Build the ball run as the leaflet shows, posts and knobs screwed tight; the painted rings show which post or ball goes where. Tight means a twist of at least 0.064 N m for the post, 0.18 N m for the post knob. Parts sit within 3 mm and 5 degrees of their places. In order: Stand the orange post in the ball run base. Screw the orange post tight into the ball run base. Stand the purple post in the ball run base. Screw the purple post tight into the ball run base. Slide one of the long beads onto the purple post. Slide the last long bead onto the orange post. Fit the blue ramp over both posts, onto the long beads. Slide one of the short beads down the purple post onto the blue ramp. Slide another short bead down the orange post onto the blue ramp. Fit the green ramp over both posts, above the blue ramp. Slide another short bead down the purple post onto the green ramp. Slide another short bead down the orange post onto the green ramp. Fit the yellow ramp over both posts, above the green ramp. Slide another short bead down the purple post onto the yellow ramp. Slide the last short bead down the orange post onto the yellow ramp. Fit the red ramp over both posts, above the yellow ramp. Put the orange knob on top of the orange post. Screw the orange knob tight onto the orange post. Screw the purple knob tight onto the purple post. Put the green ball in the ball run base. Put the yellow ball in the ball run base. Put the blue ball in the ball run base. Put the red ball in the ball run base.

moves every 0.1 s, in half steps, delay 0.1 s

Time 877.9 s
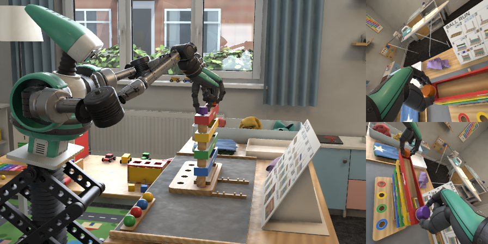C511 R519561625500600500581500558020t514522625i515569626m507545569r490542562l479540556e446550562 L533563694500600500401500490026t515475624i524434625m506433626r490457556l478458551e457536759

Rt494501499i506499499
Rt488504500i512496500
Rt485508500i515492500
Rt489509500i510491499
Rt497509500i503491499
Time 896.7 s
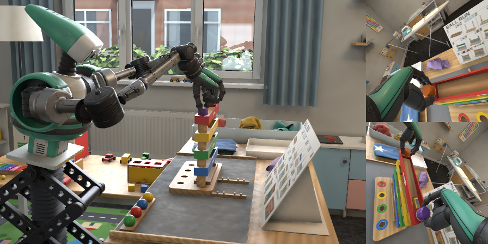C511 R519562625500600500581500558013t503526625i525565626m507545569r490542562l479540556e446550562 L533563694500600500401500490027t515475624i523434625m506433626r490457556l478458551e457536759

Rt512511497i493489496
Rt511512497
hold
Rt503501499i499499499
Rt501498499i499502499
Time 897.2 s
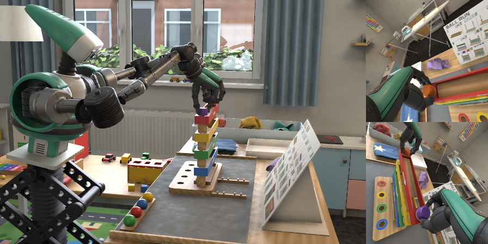C511 R520562625500600500581500558018t514523625i516568626m507545569r490542562l479540556e446550562 L533563694500600500401500490027t515475624i523434625m506433626r490457556l478458551e457536759

R502502504t500499500i501501500
Rt494501500i506499500
Rt488504500i512496500
Rt485508500i515492500
Rt489509500i510491500
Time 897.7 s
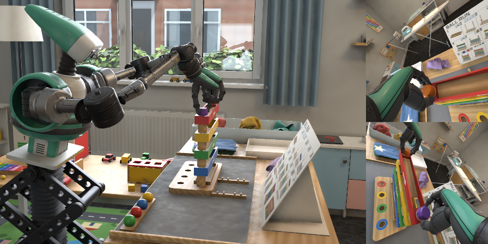C511 R519562625500600500581500558018t505523624i525568626m507545569r490542562l479540556e446550562 L533563694500600500401500490027t515475624i523434625m506433626r490457556l478458551e457536759

Rt497509500i503491499
Rt505510499i496489498
Rt509511499i493488497
Rt510508500i493490498
Rt511507500i493490497
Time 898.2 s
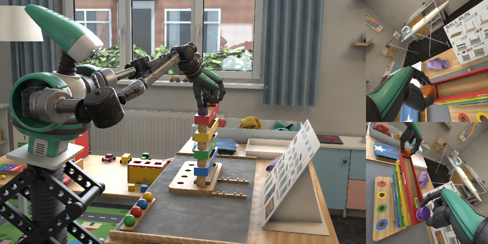C511 R519562625500600500581500558007t498531624i531561626m507545569r490542562l479540556e446550562 L533563694500600500401500490027t515475624i523434625m506433626r490457556l478458551e457536759

Rt511507499i493490496 Lt501472490m500516494
Rt511507499i492490496
Rt512508498i492490496
Rt512509498i492490496
Rt512510497i493489496
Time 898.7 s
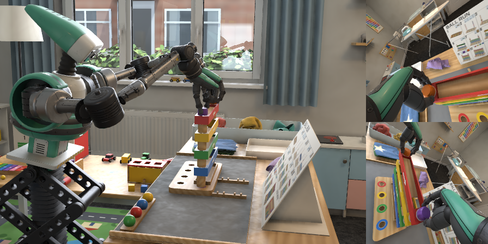C511 R519562625500600500581500558014t505526625i524565627m507545569r490542562l479540556e446551562 L533563694500600500401500490027t515475624i523434625m506433626r490457556l478458551e457536759

Rt511511497i494488496
hold
Rt503502499i497498499
Rt501499499i499501499
Rt501498499i500502499
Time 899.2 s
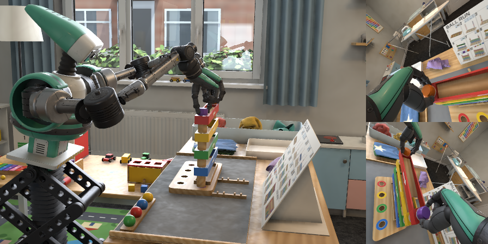C511 R520562625500600500581500558018t514523625i515568626m507545569r490542562l479540556e446551562 L533563694500600500401500490027t515475624i523434625m506433626r490457556l478458551e457536759

Rt497500500i504500500
Rt490502500i510498500
Rt485506500i514494500
Rt486509500i513491500
Rt494509500i506491499
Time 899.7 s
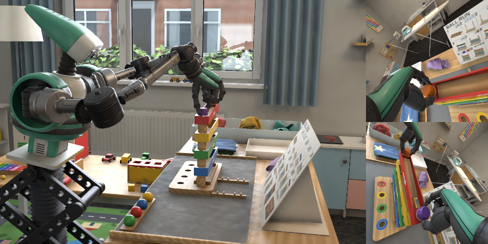C511 R519562625500600500581500558016t502525624i528567626m507545569r490542562l479540556e446550562 L533563694500600500401500490027t515475624i523434625m506433626r490457556l478458551e457536759

Rt502510500i498490499
Rt508511499i494489497
Rt510508500i493490498
hold
Rt510507499i493490497
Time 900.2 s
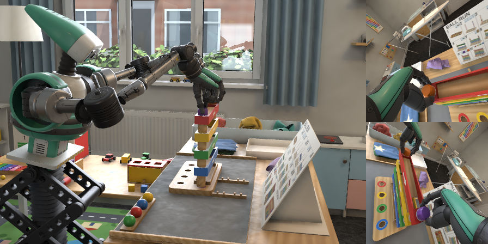C511 R519562625500600500581500558007t499531624i531561626m507545569r490542562l479540556e446550562 L533563694500600500401500490027t515475624i523434625m506433626r490457556l478458551e457536759

Rt511507498i493490496
Rt512508498i492491496
Rt512509498i492491496
Rt513510498i493490496
Rt512511497i494489496
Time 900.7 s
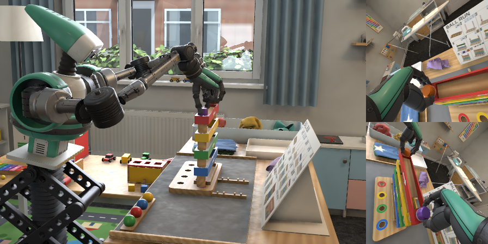C511 R519562625500600500581500558015t505525624i523566626m507545569r490542562l479540556e446551562 L533563694500600500401500490027t515475624i523434625m506433626r490457556l478458551e457536759

Rt510513497i495488497
Rt505503499i496497499
Rt503501499i499499499
Rt501499499i500501499
R502502504t499500500i502501500
